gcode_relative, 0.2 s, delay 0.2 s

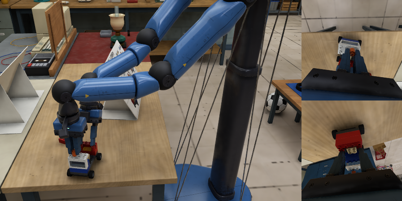R 616 204 92, 17 47 -87, -94 35 0, 38. L 655 283 125, 0 -1 -100, 94 -35 0, 14. Base. Camera 579 1067 737, -21 -85 -49, -97 23 1

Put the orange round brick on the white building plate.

T2 G91 G1 X0.6 Y0.1 Z-1.5 A0.0 B0.0 C0.0 S0.0
